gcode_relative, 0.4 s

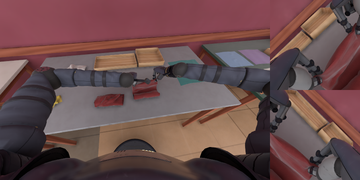R 566 -146 100, 9 10 -99, 88 45 13, 0, tips 15 36 125, 25 47 125, 7 49 127, -10 43 56, -22 41 51. L 530 4 90, 12 -6 -99, -99 11 -13, 0, tips 15 -35 125, 25 -49 125, 7 -50 126, -10 -43 56, -22 -42 51. Base. Head 0 54. Camera 123 0 584, 58 0 -81, 0 -100 0

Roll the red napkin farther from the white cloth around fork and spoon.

T1 G91 G1 X-29.0 Y-3.4 Z9.1 A1.8 B-1.2 C-1.9 S0.0
T2 G91 G1 X-24.7 Y-3.7 Z8.7 A-1.6 B-1.3 C1.2 S0.0
